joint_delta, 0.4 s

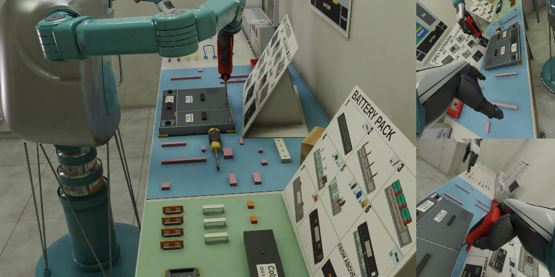R joints 105 26 -91 92 111 -51 -18, 496 18 192, -7 10 -99, 18 98 9, 35, tips 15 13 124, 21 63 126, 4 64 125. L joints 123 112 -102 132 109 -70 -32, 323 370 169, 0 0 -100, -63 78 0, 61, tips 15 6 124, 15 -96 127, 6 -43 74. Torso joints 249. Base. Camera 402 -1372 624, 2 89 -45, 100 -4 -5

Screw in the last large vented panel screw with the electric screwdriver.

R494501497501495503499485t502544486i498471486m501485493 L500498500499500500501501i500496499m500500500 B500500500
